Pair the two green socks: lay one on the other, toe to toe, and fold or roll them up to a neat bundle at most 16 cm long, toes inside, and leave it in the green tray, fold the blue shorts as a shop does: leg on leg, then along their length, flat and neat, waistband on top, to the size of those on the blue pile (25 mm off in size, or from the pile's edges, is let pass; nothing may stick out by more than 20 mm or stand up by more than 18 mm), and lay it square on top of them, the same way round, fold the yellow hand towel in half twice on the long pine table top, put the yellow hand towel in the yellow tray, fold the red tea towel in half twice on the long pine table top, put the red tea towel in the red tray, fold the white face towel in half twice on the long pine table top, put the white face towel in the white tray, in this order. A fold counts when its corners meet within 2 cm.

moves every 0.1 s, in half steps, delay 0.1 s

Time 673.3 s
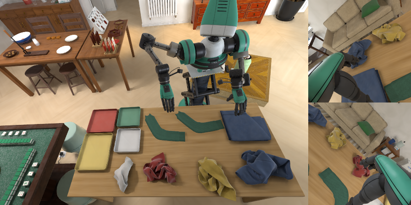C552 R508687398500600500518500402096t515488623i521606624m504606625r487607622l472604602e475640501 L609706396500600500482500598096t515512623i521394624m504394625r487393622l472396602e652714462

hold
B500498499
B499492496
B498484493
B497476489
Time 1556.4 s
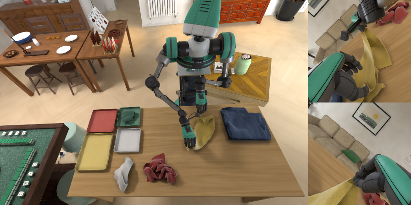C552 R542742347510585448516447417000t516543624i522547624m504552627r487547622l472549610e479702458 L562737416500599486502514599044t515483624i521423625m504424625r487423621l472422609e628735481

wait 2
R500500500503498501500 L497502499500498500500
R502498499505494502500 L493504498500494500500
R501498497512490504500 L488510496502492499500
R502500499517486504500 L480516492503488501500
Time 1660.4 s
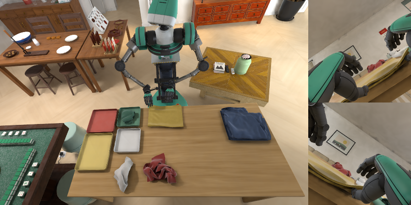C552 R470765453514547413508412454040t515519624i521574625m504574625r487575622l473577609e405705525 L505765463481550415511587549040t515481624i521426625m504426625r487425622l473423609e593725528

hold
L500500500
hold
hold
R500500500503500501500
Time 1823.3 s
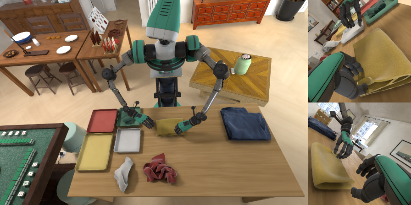C552 R470754398551581469569441459037t515521624i521572625m504573626r487573622l472575609e390697487 L527767389483598497597518515029t515475624i521431626m504431625r488431622l472429609e598675447

L504500500t500496500i500506500m500504500r500506500l500505500
L507500502499500503500t500496500i500506500m500504500r500506500l500505500
L507500502t500496500i500506500m500504500r500506500l500505500
L507500502499500503500t500496500i500506500m500504500r500506500l500505500
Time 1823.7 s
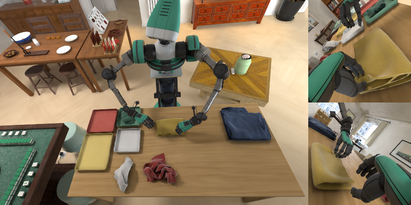C552 R470754398551581469569441459037t515521624i521572625m504573626r487573622l472575609e390697487 L528767390482598497597518515017t515469624i521439626m504436625r488439622l472436609e599675447

L507500502t500496500i500506500m500504500r500506500l500505500
L507500502501500502500t500496500i500506500m500504500r500506500l500505500
L504500500501500502500t500495500i500507499m500505500r500506499l500505500
Lt500495500i500507498m500505500r500506499l500505500
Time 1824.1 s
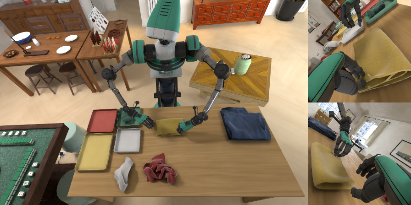C552 R470754398551581469569441459037t515521624i521572625m504573626r487573622l472575609e390697487 L530767390480598497597520515007t515465624i521445626m504441625r488446622l472442609e600676448

L503500501t500494500i500507498m500505500r500505500l501505500
Lt500492499m500505500l501505500
L500500500501500502500t500497499i499502499m500505500l501504500
Lm500506500l500503500
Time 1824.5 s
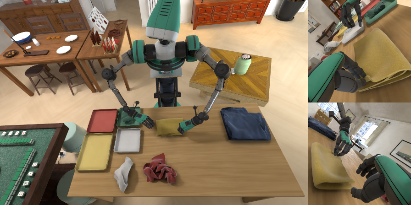C552 R470754398551581469569441459037t515521624i521572625m504573626r487573622l472575609e390697487 L530767390480598497597520515002t515464626i522447626m504446626r488452622l472448609e601676449

Lm500506500
Lt501489497i499506498m500501499
Lt502482495i499510497m500501498
Lt502476492i499512496m501503497
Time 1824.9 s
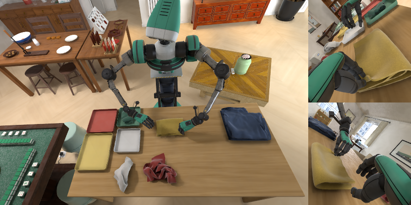C552 R470754398551581469569441459037t515521624i521572625m504573626r487573622l472575609e390697487 L530767390479598497597521515001t515465625i521447626m504451626r488453622l472451609e601677449

hold
Li498513495
Lt502478492
hold
L500500500498500501500
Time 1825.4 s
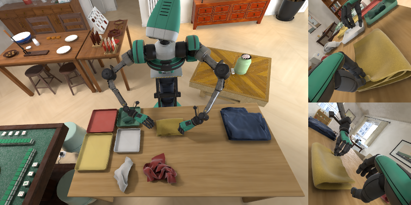C552 R470754398551581469569441459037t515521624i521572625m504573626r487573622l472575609e390697487 L530767390479598497597521515000t515462625i521446627m505450625r488453622l472451609e601677449

L502498499499500503500
L503496501499500509500
L504492500499500513500
L506490500496500518500
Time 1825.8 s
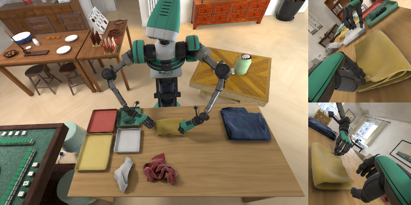C552 R470754398551581469569441459037t515521624i521572625m504573626r487573622l472575609e390697487 L530766390475597496596525515000t515462625i521446627m505450625r488453622l472451609e602678449

L506488500497500520500
L506490500496500523500
L506490500496500523500
L506494500496500525500
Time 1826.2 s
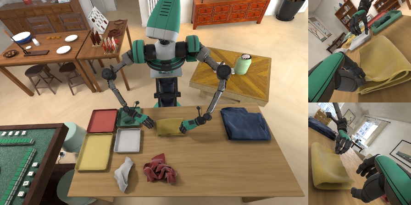C552 R470754398551581469569441459037t515521624i521572625m504573626r487573622l472575609e390697487 L531764390461592494591540514000t515462625i521446627m505449625r488453622l472451609e606683453

L506494500495500527500
L508498499495500527500
L507498497495500527500
L507500495496500529500
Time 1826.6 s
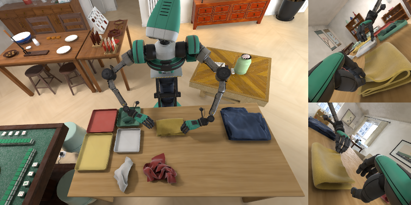C552 R470754398551581469569441459037t515521624i521572625m504573626r487573622l472575609e390697487 L532763389444582491581557513000t515461625i521446627m505449625r488453622l472451609e607691457

L507500495496500529500
L507502495495498527500
L507502495496498523500
L505502496497500516500
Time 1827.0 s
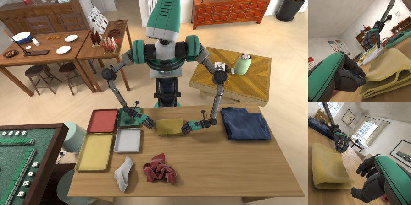C552 R470754398551581469569441459037t515521624i521572625m504573626r487573622l472575609e390697487 L533762388429569488568572511000t514461625i521446627m505449625r488453622l472451609e604699458

L501500497497500510500
L499500498500500504500
hold
hold
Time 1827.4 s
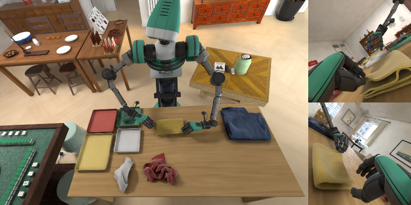C552 R470754398551581469569441459037t515521624i521572625m504573626r487573622l472575609e390697487 L533762388424564488563577510000t514461625i521446627m505449625r488453622l472451609e601702458

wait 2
L502500499499500503500
L502502499500500504500
L502504499498500507500
L502506499498500507500
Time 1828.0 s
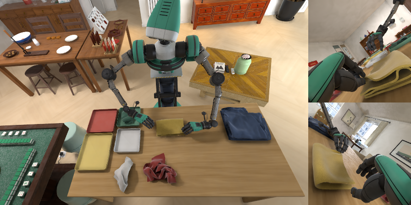C552 R470754398551581469569441459037t515521624i521572625m504573626r487573622l472575609e390697487 L533762387423563488562578510000t514461625i521446627m505449625r488453622l472451609e600703458

L502506499498500507500
L504506499498500507500
L503506501
L503508501500500504500
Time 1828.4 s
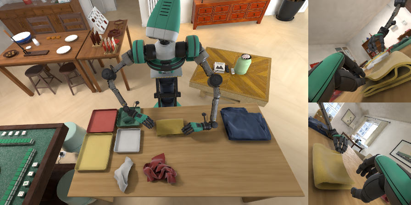C552 R470754398551581469569441459037t515521624i521572625m504573626r487573622l472575609e390697487 L534764387420559487558581509000t514461625i521446627m505449625r488453622l472451609e596706457

L502506499500500504500
L502506499500500504500
hold
L501502502
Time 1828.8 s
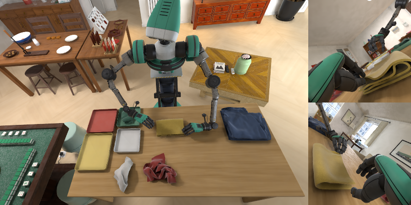C552 R470754398551581469569441459037t515521624i521572625m504573626r487573622l472575609e390697487 L534765387418556487556583509000t514461625i521446627m505449625r488453622l472451609e593708457

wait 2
L500500500
hold
L500500500
hold
Lt502488495i499507497m500499499r499494500l499495501
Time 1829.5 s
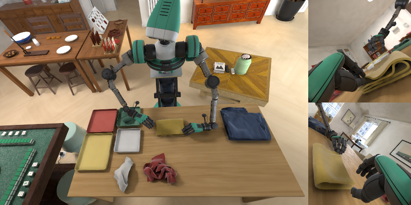C552 R470754398551581469569441459037t515521624i521572625m504573626r487573622l472575609e390697487 L534765387418556487555583509000t514461625i521446627m505449625r488453622l472451609e592709457

L500498500t501503499i500495499m499489500r499487500l498487501
Lt501514499i500486499m500487499r499479500l499481500
Lt501516500i500483500m500485500r500483500l500485500
Lt500514500i500488499m500489500r501489500
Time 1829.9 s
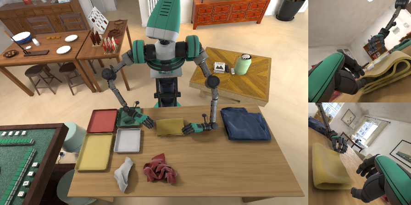C552 R470754398551581469569441459037t515521624i521572625m504573626r487573622l472575609e390697487 L534765387418556487555583509014t515467624i521438626m504439625r487438622l471437610e592708457

Lt500506500i500496499m500494500l501494499
hold
Li500501500
L500496500
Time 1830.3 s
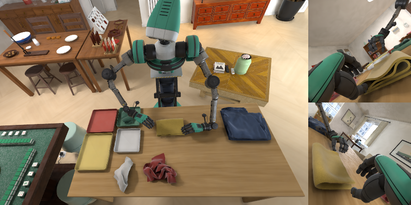C552 R470754398551581469569441459037t515521624i521572625m504573626r487573622l472575609e390697487 L534765387418556487555583509031t515476624i521430625m504430625r488431622l472429609e592708457

L500494500
L502492499
L501492497
L501494497t500499500
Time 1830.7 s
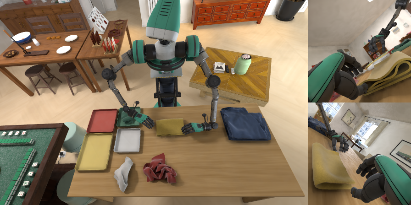C552 R470754398551581469569441459037t515521624i521572625m504573626r487573622l472575609e390697487 L535764387418556487555583509031t515476624i521431625m504430625r488431622l472428609e593708457

L499494498
L504496499
L507496497
L515496499501500497500
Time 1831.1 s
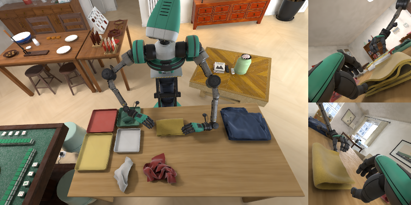C552 R470754398551581469569441459037t515521624i521572625m504573626r487573622l472575609e390697487 L535763387418556487555583509030t515475624i521431625m504430625r488431622l472428609e594707457

L519496499500500496500
L522496502500498494500
L521496505502498493500
L519490512503492490500
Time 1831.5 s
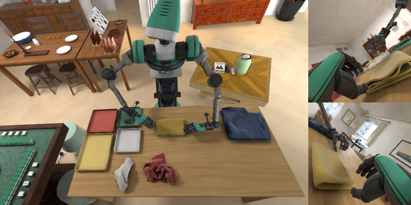C552 R470754398551581469569441459037t515521624i521572625m504573626r487573622l472575609e390697487 L539763387420559486558581510030t515475624i521431625m504430625r488431622l472428609e597706458

L517486517505484485500
L518480525506478483500
L518474530506474481500
L516474530506472481500
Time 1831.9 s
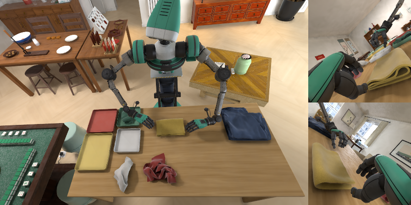C552 R470754398551581469569441459037t515521624i521572625m504573626r487573622l472575609e390697487 L543760390430568480565573520030t515475624i521431625m504430625r488431622l472428609e611699465

L512476527504474483500
L508484521504482488500
L505490513504490492500
L500496506501496497500
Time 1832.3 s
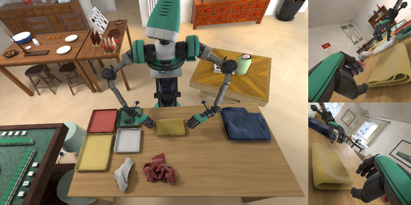C552 R470754398551580469569441459037t515521624i521572625m504573626r487573622l472575609e390697487 L546756395442576471568565534030t515475624i521431625m504430625r488430622l472428609e623691476

L501498502500498500500
hold
hold
B499500500
B491500500
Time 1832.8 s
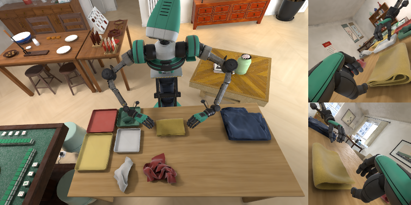C552 R470754398551581469569441459037t515521624i521572625m504573626r487573622l472575609e390697487 L546756395443577471568564535030t515475624i521431625m504430625r488430622l472428609e624690477

B476500500
R500496506500500500500 B461501500
B452501501
R500492513 B450501501
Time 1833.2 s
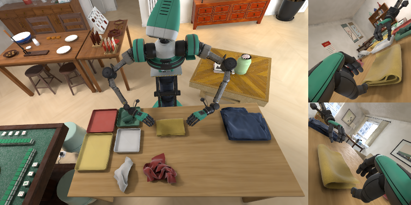C552 R470755406551581470569441458037t515521624i521572625m504573626r487573622l472575609e390697496 L547757403443577471568564535030t515475624i521431625m504430625r488430622l472428609e625690486

B455501501
B467501500
B484500500
hold
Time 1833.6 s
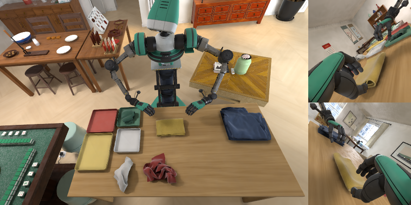C552 R471753427551580469569441459037t515521624i521572625m504573626r487573622l472575609e391696514 L548755424443576470568565535030t515475624i521431625m504430625r488430622l472428609e625690505

hold
hold
hold
hold
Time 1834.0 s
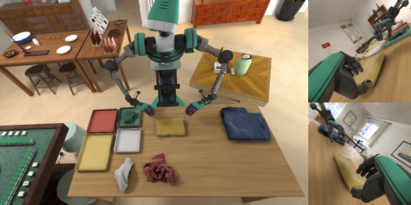C552 R471755426551581470569441459037t515521624i521572625m504573626r487573622l472575609e391696515 L547756423443577471568564535030t515475624i521431625m504430625r488430622l472428609e625690506

hold
hold
R500500496501502502500t500502500i500499500m500498500r500498500l500498500 L499500496502496499500t500501500i500499500m500499500r500499500l501499500
R501496497501506502500t500504500 L499496498504492499500
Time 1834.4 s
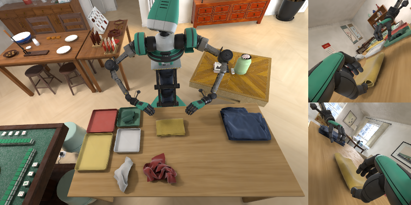C552 R471754427551581470569441459037t515521624i521572625m504573626r487573622l472575609e391696515 L547756424443577470568564535030t515475624i521431625m504430625r488430622l472428609e625690506

R504494499503510503500t500509498i500496499m500497499 L499494498506484498500
R507494495507514506500t500502500i500499500m500499500 L496492495507476495500
R507492491507520508500t500499500 L493492494509470495500
R508492488508522510500t500496501 L492492490511466494500
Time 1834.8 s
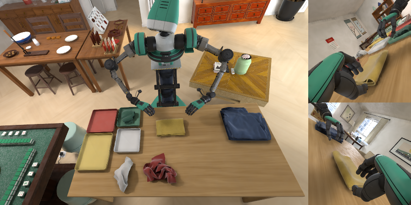C552 R472754426546583469568444453028t515527623i521569625m504570625r487571622l472573609e390694514 L547755423448579467565561545032t515476624i521430625m504430625r488430622l473428609e627689508

R511492489508524510500 L494494489511466494500
R510490488508524510500 L491494488511468494500
R511492489507524508500 L489494489511470494500
R508494488507524508500 L489494487511472494500
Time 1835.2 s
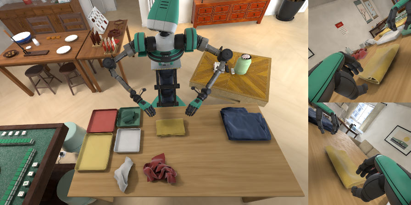C552 R474752423535588467562452438032t515523624i521571625m504571625r487571622l472573609e390686509 L546754421460584463554554564032t515476624i521430625m504429625r488430622l473427609e627694513

R509498490510526509500 L490494485508474493500
R508498488510526509500 L489494483508476493500
R510498488510524509500 L489496483508478493500
R510498488509524507500 L489496483508482493500
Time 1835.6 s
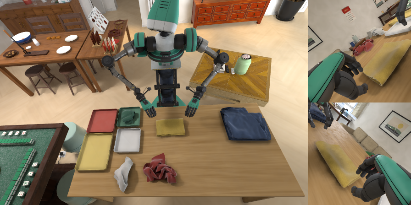C552 R475751421524591467551459425032t515523624i521571625m504571625r487571622l472573609e392677501 L544753418471588463543547577032t515476624i521430625m504429625r488430622l473427609e623704516

R513498489509524507500 L487498483506484493500
R513498489508524505500e527480464 L487496481505486492500
R511496489508524505500e528482466 L486500484507490491500
R510496488510524505500 L486498484507492491500
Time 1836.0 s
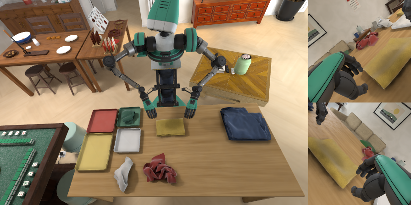C552 R477751418514594470539467414032t515523624i521571625m504571625r487571622l472573609e397673493 L542753414481591464535540585032t515476624i521430625m504429625r488430622l473427609e618709513

R511500489510524505500 L487498481505494492500
R513500489510526503500 L487498481505498492500
R514500486510528503500 L484500480508502493500
R514500486510528503500 L481500477510506492500
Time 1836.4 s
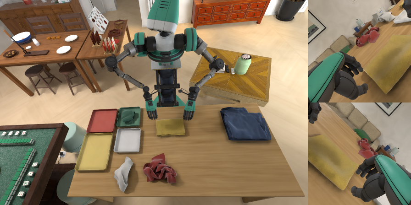C552 R479751416506597475523475406032t515523624i521571625m504571625r487571622l472573609e403671487 L539753410488594468534534588032t515476624i521430625m504429625r488430622l473427609e614711507

R516502486511530500500 L479502472509512490500
R516504486511532500500e546500468 L478504470509516490500
R516506486511532500500e548500467 L475506469512520491500
R518508485511534500500 L473506467514522493500
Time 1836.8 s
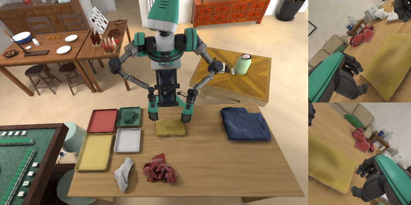C552 R482752413501598482501482402032t515523624i521571625m504571625r487571622l472573609e412672480 L535754405492597476543525587032t515476624i521430625m504429625r488430622l473427609e609709499

R519512487513534500500 L473508467514522493500
R518508485512532498500 L473504467512524493500
R516512486510530498500 L472508470512524493500
R515512488508528499500 L474508471512522493500
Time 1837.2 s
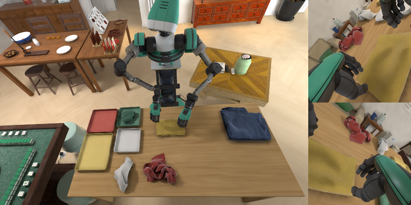C552 R486754410499600491477491403032t515523624i521571625m504571625r487571622l472573609e422674475 L529756399495599487558513580032t515476624i521430625m504429625r488430622l473427609e601705488

R515512490507526497500 L478510474512522493500
R514514491507524497500 L480510475511520494500
R510516492506518500500e533508492 L482512481507516495500
R507514495504514500500 L486512486506512498500
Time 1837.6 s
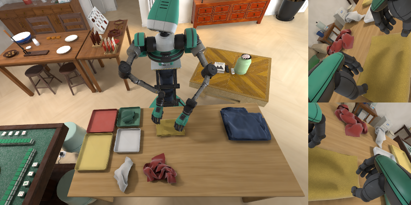C552 R489757408500600498458498409032t515523624i521571625m504571625r487571622l472573609e430678472 L524758393498600497571503571032t515476624i521430625m504429625r488430622l473427609e589702480

R503514497502508499500 L493512492504508499500
R502516499502504499500 L495514498
R499516498 L498516501
R502518499 L500520500
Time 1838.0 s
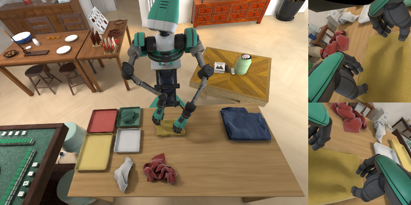C552 R490761407500600500452500412032t515523624i521571625m504571625r487571622l472573609e434679471 L522761391500600501575500566032t515476624i521430625m504429625r488430622l473427609e583702477

R500522500 L502524499
R501524502 L501524502
R501520502 L499520503
R498516501 L500516500
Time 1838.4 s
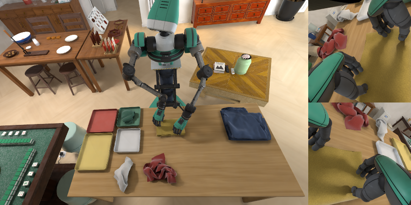C552 R490765407500600501452500412032t515523624i521571625m504571625r487571622l472573609e436682471 L522766391500600500575500566032t515476624i521430625m504429625r488430622l473427609e581703478

R498512501 L500512500
R500508500 L500508500
hold
Rm499500500 L500504500
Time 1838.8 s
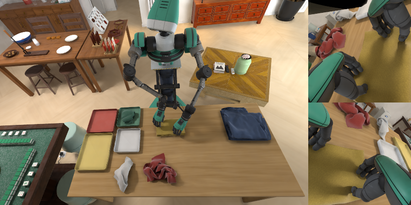C552 R490768407500600500452500412033t515523624i521571625m504570625r487571622l472573609e436684471 L522768391500600500575500566032t515476624i521430625m504430625r488430622l473427609e580704478

Lm500500501
hold
Lt499501501i500499501m499500501
R498502501500498500500t500501500 L501502504500498500500
R498502501500494500500 L503504507500494500500
R496502501500486500500 L504504516500488500500
